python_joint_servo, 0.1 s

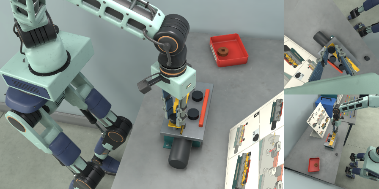R joints 38 32 41 92 -23 65 -63, 540 -85 132, 0 0 -100, -94 33 0, 28. Torso joints 330. Camera 772 -605 862, -36 57 -74, 89 44 -10
arm.servo_j([0.670, 0.563, 0.708, 1.603, -0.398, 1.126, -1.100])
arm.gripper.move(0.028)
torso.move(0.330)

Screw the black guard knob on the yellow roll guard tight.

arm.servo_j([0.614, 0.532, 0.619, 1.609, -0.337, 1.107, -0.671])
arm.gripper.move(0.000)
